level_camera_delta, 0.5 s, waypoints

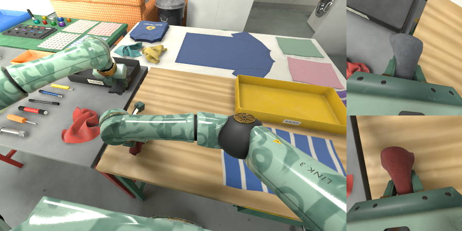R -128 502 291, 6 91 40, 99 1 -17, 32. L -226 420 500, 1 91 41, 100 0 -4, 34. Base. Head 10 52. Camera 1404, 0 79 62, 100 0 0

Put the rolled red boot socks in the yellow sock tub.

R597432509500500500499 L543500480500500500499 B500500500
